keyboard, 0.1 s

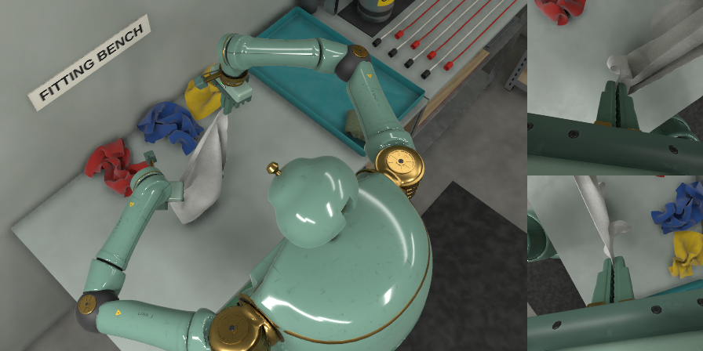R -90 1160 857, -17 98 -4, -63 -8 77, 2. L -246 1299 677, 1 92 38, 100 -1 1, 2. Base. Camera 2330, 1 87 49, 100 -1 0

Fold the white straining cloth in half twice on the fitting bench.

R> d1 r7 s2 i1 q1 l1 x2 L> d6 f6 w3 i1 e3 x2
